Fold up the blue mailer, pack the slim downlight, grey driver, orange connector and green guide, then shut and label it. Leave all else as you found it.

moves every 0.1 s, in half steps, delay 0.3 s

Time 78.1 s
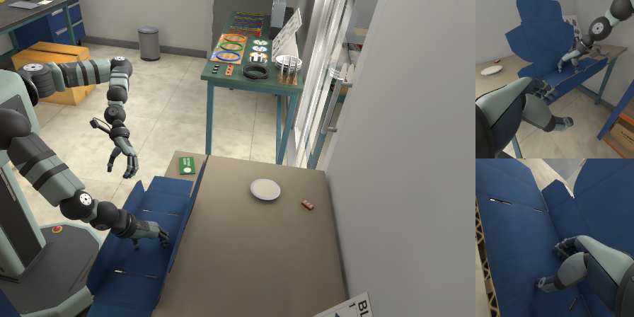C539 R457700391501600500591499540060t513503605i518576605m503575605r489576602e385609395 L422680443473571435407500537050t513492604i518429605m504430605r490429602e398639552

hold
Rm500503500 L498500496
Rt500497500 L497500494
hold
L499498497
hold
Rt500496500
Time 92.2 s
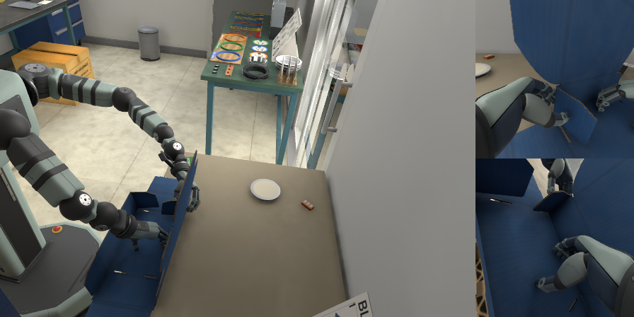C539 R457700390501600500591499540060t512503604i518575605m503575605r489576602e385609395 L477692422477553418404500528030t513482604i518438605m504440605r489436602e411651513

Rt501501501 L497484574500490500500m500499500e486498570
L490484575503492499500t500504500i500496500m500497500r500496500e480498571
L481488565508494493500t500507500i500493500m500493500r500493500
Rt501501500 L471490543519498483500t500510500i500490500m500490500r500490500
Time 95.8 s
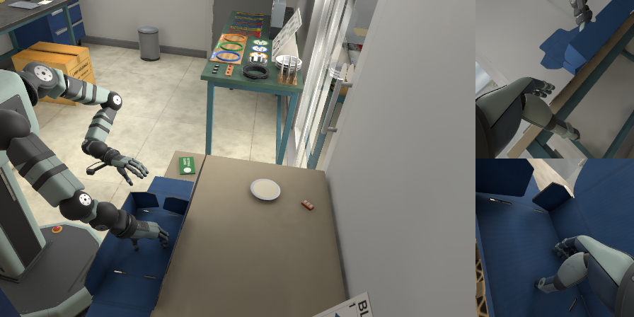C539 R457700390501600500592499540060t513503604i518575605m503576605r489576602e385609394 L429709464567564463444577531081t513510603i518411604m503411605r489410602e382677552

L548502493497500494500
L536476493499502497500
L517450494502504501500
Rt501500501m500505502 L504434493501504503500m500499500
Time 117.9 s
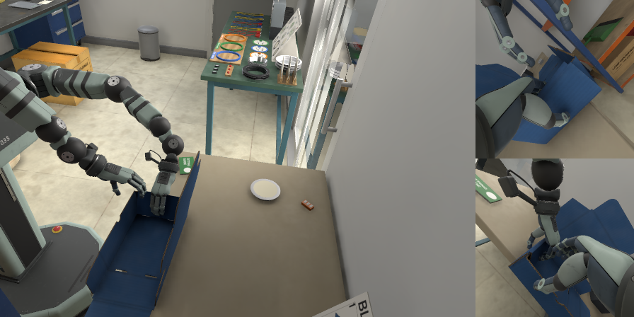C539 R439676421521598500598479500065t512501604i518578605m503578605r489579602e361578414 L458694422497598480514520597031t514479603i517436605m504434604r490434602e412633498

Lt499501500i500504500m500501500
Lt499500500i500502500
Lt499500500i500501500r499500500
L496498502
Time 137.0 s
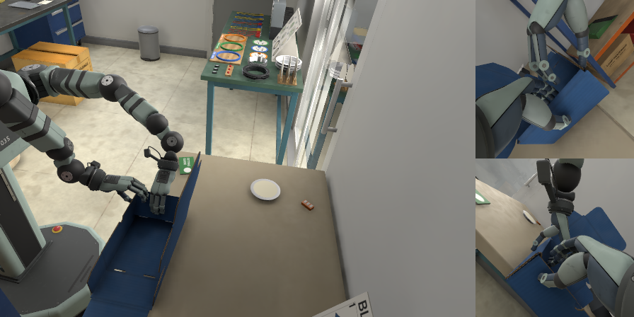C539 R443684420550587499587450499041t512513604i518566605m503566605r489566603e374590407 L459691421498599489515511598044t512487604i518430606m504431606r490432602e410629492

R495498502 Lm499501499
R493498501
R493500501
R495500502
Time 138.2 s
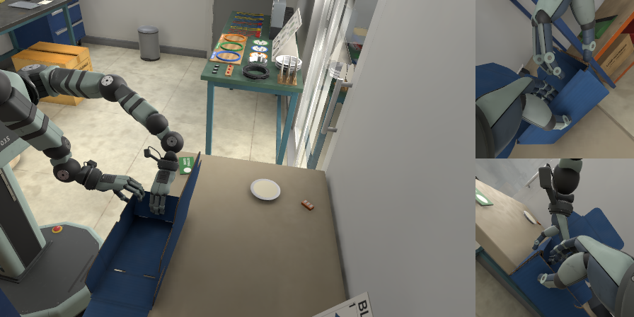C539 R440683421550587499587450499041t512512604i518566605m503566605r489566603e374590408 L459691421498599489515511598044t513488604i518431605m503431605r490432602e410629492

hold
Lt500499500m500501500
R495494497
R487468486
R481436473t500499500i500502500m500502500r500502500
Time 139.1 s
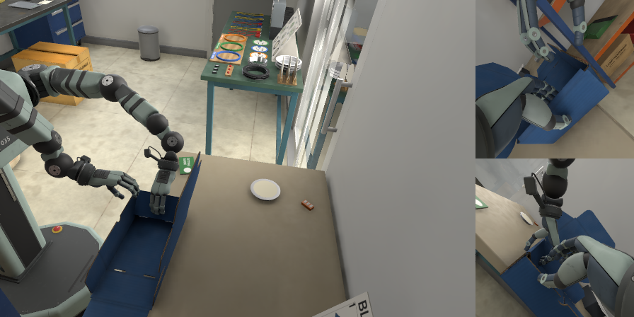C539 R437675417550587499587450499043t512512604i518567605m503567605r489567603e368584405 L459691421498599489515511598044t513487604i518431606m504431606r490432602e410629492

R536398465501508514500
R533400466501508514500 Li501500500
R532400468501508514500
R532402468499506513500 Lm499501499
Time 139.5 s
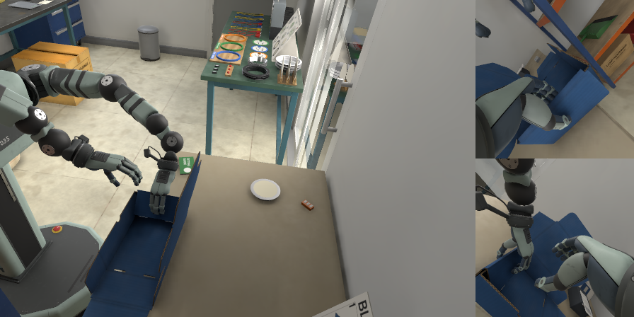C539 R442654410541591498591459494060t512504604i518576605m503575605r489576603e353573396 L459691421498599489515511598044t512488604i517431605m504431606r490432602e410629492

R538404466499508513500
R545408466502508513500
R562434471501506510500 Lm500501500
R586462475 Lt500498500
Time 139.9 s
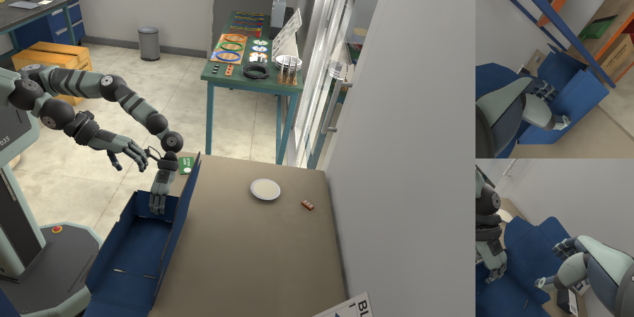C539 R449634403532595496594468489060t512503604i518576605m503576605r489576603e345570394 L459691421498599489515511598044t512488604i518431605m503431605r490432602e410629492

R600490481499502502500 Li500500501
R605506486
R599514487
R589516486 Li499500500
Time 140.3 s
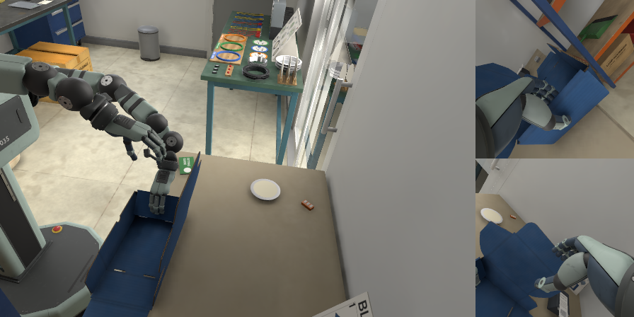C539 R464622396526597496595474486060t512503604i518576605m503576605r489576603e354573395 L459691421498599489515511598044t512487604i518431605m503431605r490432602e410629492

R559526490 Lm501501500
R522538498 Li499501500
R493540501 Lt501499500i500501500
R478536502 Lm500501501
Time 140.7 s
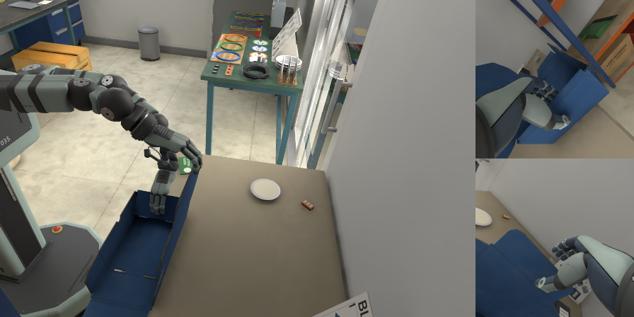C539 R484626393525597496596475485060t512503604i518576605m503576605r489576603e374590399 L459691421498599489515511598044t512487604i517430605m503431605r490432602e410629492

R468522505
R459508507 Lt500499500
R458494506
R463494504
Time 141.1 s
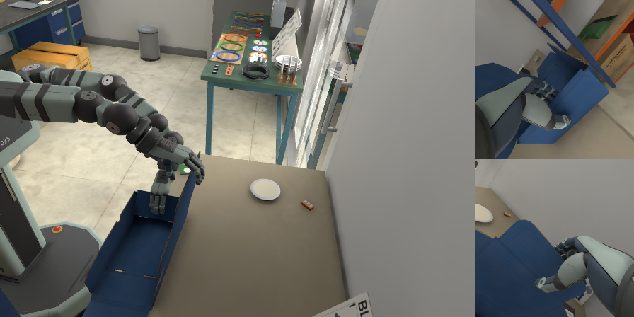C539 R483634394526596496595474485060t512503604i518576605m503576605r489576603e374590397 L459691421498599489515511598044t513487604i517431605m504431606r490432602e410629492

R469496503 Lt500499500
R470498504
R469496506 Lm499500499
R469496506
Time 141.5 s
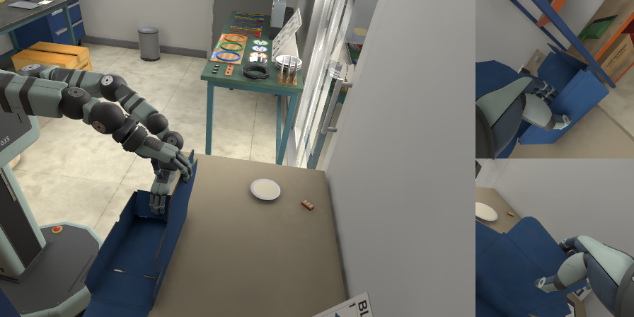C539 R476634395526596496595473485060t512503604i518576605m503576605r489576603e369584396 L459690421498599489515511598044t513487604i517431605m504431606r490432602e410629492

R470496504 Lm499499499
R473496503 Lt499499500m500499500
R480496503
hold
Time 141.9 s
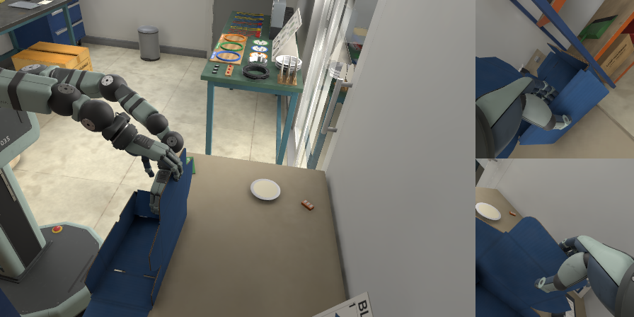C539 R470633396526596496595474485060t512503604i518576605m503576605r489576603e362579395 L459691421498599489515511598044t513488604i517431605m503431605r490432602e410629492

hold
R497498501
Lt500499500i501500500r500501500
L496504502t501500500m500504500r500503500
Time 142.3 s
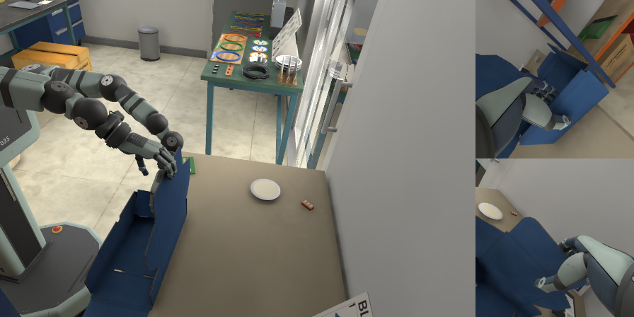C539 R467633396526596496595474485060t512503604i518576605m503576605r489576603e361578395 L459691421498599489515511598045t512488604i517431605m503430605r490432602e410629492

L495510504504500500500t501489499i500506500m500503500r500504500
L494514506507500499500t502477495i499513498m500506499
L494514506508500498500t501484497i499509499m500503499
L497512505508500498500t501486497i500511498m500506499r500503500
L497510505508500498500i500511498m500506500r500506500
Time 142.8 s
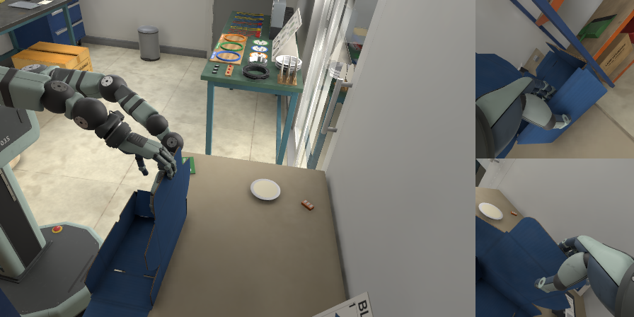C539 R467633396526596496595474485060t512503604i518576605m503576605r489576603e360578395 L459692421498600491515509599038t513484604i518433605m503433605r490435602e410629491

L497508505507500499500t500492499i500511498m500506500r500506500
Lt500491498i500509498m500505500r500505500
Lt500489497i500509498m500505499r500505500
Lt500489496m500505499
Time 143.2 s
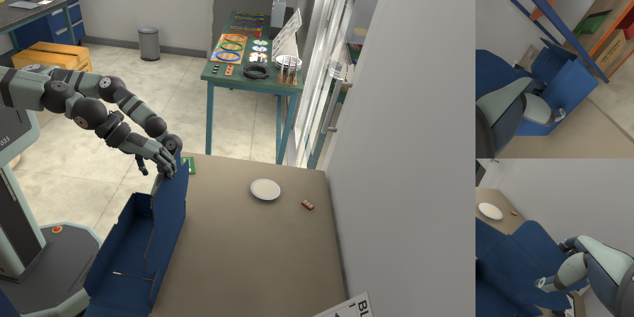C539 R467633396526596496595474485060t512503604i518576605m503576605r489576603e360578395 L459694422500600497515503599016t514471602i517443604m503440604r490439602e410629489

Li500508498m500504499r500504500
Lt500497499i500505499m500502500r500503500
Lt499502501i500502500m500500501
Lt499504502m500499501
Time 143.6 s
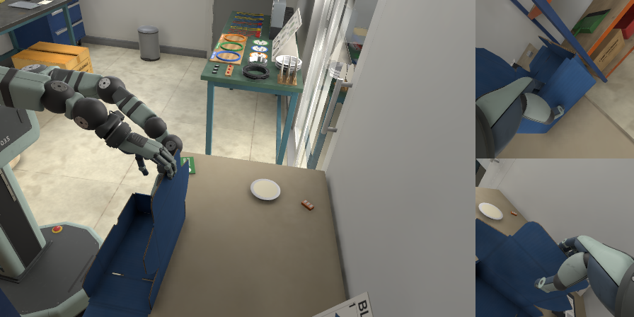C539 R467633396526596496595474485060t512503604i518576605m503576605r489576603e360578395 L459695423499600498515502599006t513466601i518447604m503446603r490445602e409629489

L497506501t499502501i500504499m500500501
L497514501t500499500i500504499
L496520500i500503500m500501500
L496520500503498499500i500501500r500501499
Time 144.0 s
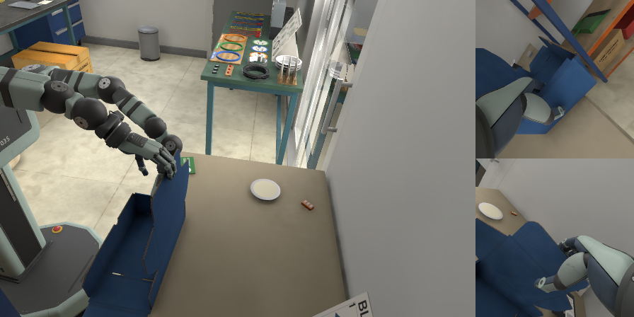C539 R467633396526596496595474485060t512503604i518576605m503576605r489576603e360578395 L459695422499600498515502599010t512469603i518447604m503446604r490447602e410629489

L497520498
L497520498t501497500i500502500
L496518500
L496516500r500499500
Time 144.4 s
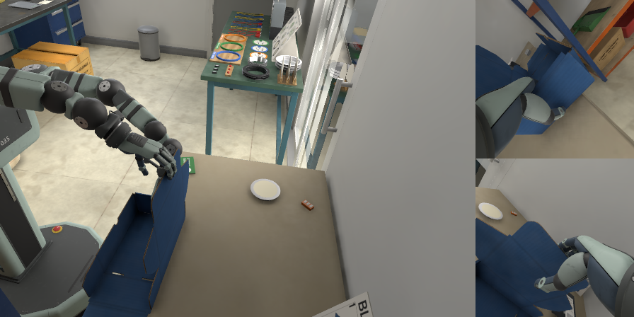C539 R467633396526596496595474485060t512503604i518576605m503576605r489576603e360578395 L459699422500600499514501599010t512470603i518448604m503446605r490448602e409632487

L495520502t500494499m500501500
L495522502502500501500m500502500
Li500502499
Lt501493498
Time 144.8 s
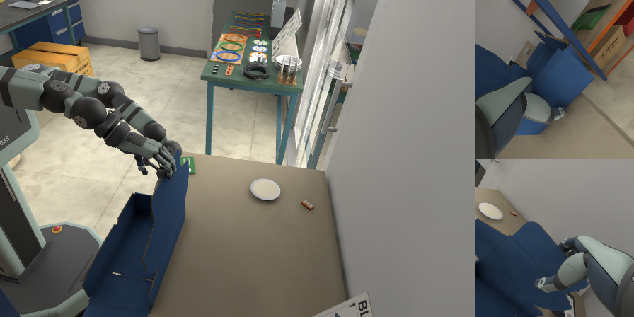C539 R467633396526596496595474485060t512503604i518576605m503576605r489576603e361578395 L459700422500600499514501599011t513471604i518449605m503446605r490447601e409633487

hold
L495520502
hold
hold
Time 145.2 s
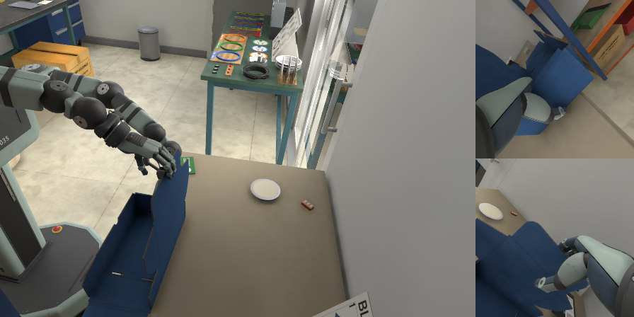C539 R467633396526596496595474485060t512503604i518576605m503576605r489576603e361578395 L459700422501600499514501599009t513471604i518450604m503448605r490447601e409633486

L495524502t500496499
L495526502t500499500i500501500
Lt500501500i500499500m500499500
Lr500499500
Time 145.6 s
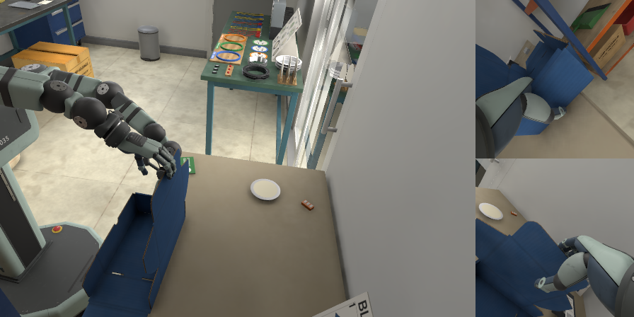C539 R467633396526596496595474485060t512503604i518576605m503576605r489576603e361578395 L459700422501600499514500599009t513471604i518450604m503448605r490447601e409633486

Li500497500m500497500r500498500
Lt500500499m500497501
Lm500497501r500499500
Li500497501r500501500
Lt500499500i500497501m500497501
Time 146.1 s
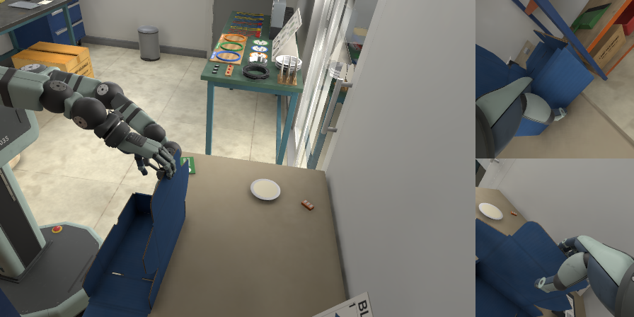C539 R467633396526596496595474485060t512503604i518576605m503576605r489576603e361578395 L459700421501600499514501599011t512473604i518450603m503448604r490445601e409633486

hold
Li500496501m500496501
L495528504i500496502
L495530504m500497502
Li501495502
Lt501499500
Lm499497502
hold
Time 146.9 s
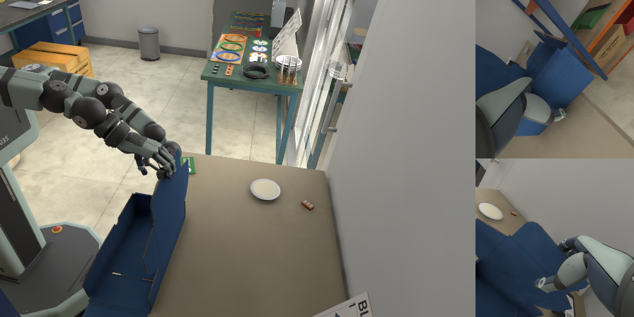C539 R467632396526596496595473485060t512503604i518576605m503576605r489576603e361578395 L459700421501600499514501599013t512473604i518449604m504446604r490446601e409634486

Lt500498500i500494502
Li500493502
L495532504
L495534504
L495538504i501492502
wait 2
Lt500498499i501491502
hold
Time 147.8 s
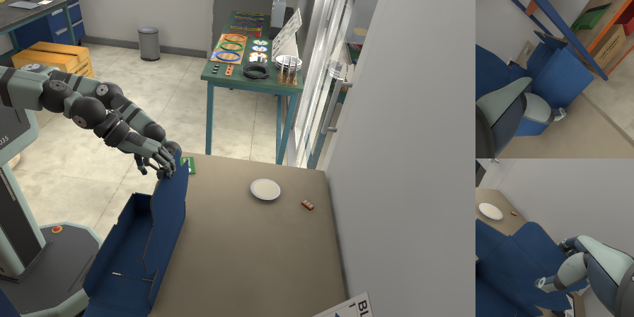C539 R467632396526596496595473485060t512503604i518576605m503576605r489576603e361578395 L459700421501600498514502599013t513473604i518449604m503446604r490446601e409634486

hold
L495540504i501490502
L495542504
hold
Li500490503m500496503
Li500489503
Lt500497500
Lt499497499
L495544504
Lt500499500i499492503m500498502r500500501
L495540504t500501500i499499502m500503501r500503501
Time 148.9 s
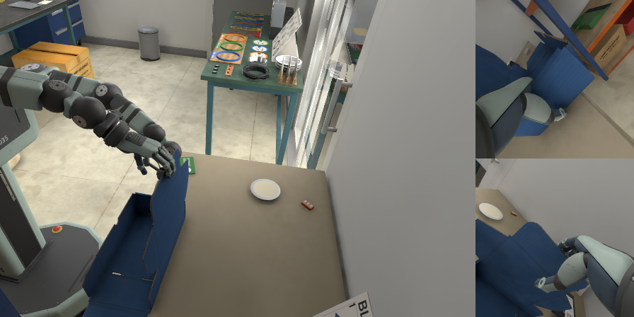C539 R466632396526596496595473485060t512503604i518576605m503576605r489576603e361578395 L459700421501600498514502599013t513473604i518449604m503446604r490446602e409634485

L495536504i500500501r500504500
L494532506i500501501m500504501r500505500
L496530507i500501501m500503501r500505500
L495528509t500499500m500503501r500505500
Lt500499500i500496501m500504501r500505500
hold
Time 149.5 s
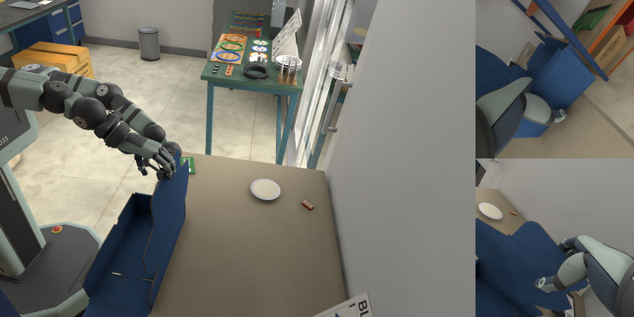C539 R467633396526596496595474485060t512503604i518576605m503576605r489576603e361578395 L459700421501600498514502599013t512476604i518452604m503449604r490450602e409634485

Lm500504501r500500499
hold
hold
Lm500504501
L498526512
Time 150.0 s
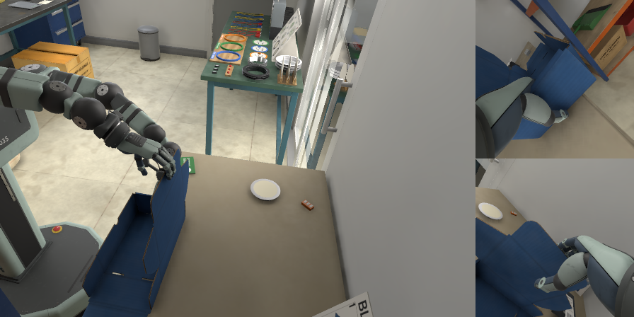C539 R467633396526596496595474485060t512503604i518576605m503576605r489576603e361578395 L459700420501600498515502599013t512477605i518452604m503451604r490454603e409634486

L497524514
L497522514t501489498i499500500m501500500
L497522514t502481495i500505499m501502499r500501499
Lt503476491i499509497m501505498r500502499
